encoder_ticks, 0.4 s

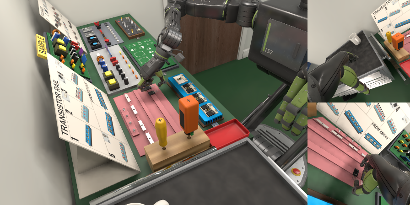R joints 93 58 -94 114 57 -71 68, 511 -244 833, 0 0 -100, 99 -10 0, 30, tips 16 16 107, 16 78 108, 6 44 74, -10 41 66, -22 39 59. L joints 102 50 -46 97 76 -115 38, 458 288 1124, 0 0 -100, -100 0 0, 96, tips 15 12 123, 21 -106 124, 4 -106 125, -13 -107 122, -28 -104 102. Torso joints 273. Base. Camera 814 425 1431, -30 -67 -68, -87 49 -10
3108,2713,975,3348,2694,1236,2823,30,16,16,107,16,78,108,6,44,74,-10,41,66,-22,39,59,3211,2615,1524,3154,2913,734,2482,96,15,12,123,21,-106,124,4,-106,125,-13,-107,122,-28,-104,102,273,0,0,2048

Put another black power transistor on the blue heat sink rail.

3078,2714,966,3349,2661,1259,2834,30,16,16,107,15,78,108,6,44,74,-10,41,66,-21,39,59,3210,2615,1524,3154,2913,734,2482,96,15,12,123,21,-106,124,4,-106,125,-13,-107,122,-28,-104,102,273,0,0,2048
